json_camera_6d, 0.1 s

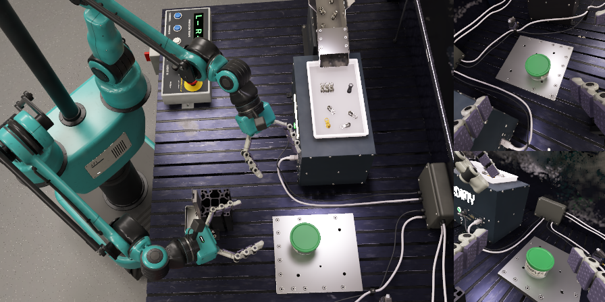R 58 183 1310, 89 -31 35, 45 78 -45, 108. L 132 30 1339, 45 82 34, -83 53 -18, 105. Camera 1463, -8 -45 -89
{"right": {"position": [0.058, 0.183, 1.310], "rotation": [0.131, -0.550, -0.825, 0.446, 0.775, -0.447], "gripper": 0.108}, "left": {"position": [0.132, 0.030, 1.339], "rotation": [0.330, 0.205, -0.922, -0.829, 0.531, -0.178], "gripper": 0.105}}

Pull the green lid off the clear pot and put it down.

{"right": {"position": [0.103, 0.216, 1.347], "rotation": [0.157, -0.571, -0.806, 0.504, 0.748, -0.432], "gripper": 0.111}, "left": {"position": [0.161, 0.092, 1.355], "rotation": [0.373, 0.270, -0.888, -0.824, 0.536, -0.183], "gripper": 0.105}}
